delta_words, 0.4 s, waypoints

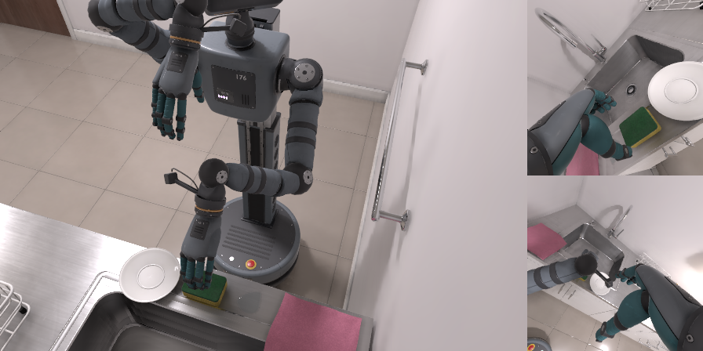R -153 573 629, 0 100 0, -31 0 -95, 96, tips 15 -12 123, 21 106 124, 4 106 125, -13 107 122, -28 104 102. L -136 833 422, 8 99 -9, 37 5 93, 82, tips 15 1 124, 21 -95 126, 4 -96 125, -12 -96 122, -28 -97 106. Camera 1856, 0 77 63, 100 0 0

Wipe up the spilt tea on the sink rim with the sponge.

R right 0 L right 3 down 5 away 9 tipaway 5 ccw 3 tipleft 5 open 1t500500500i500500499m500500500r500500500
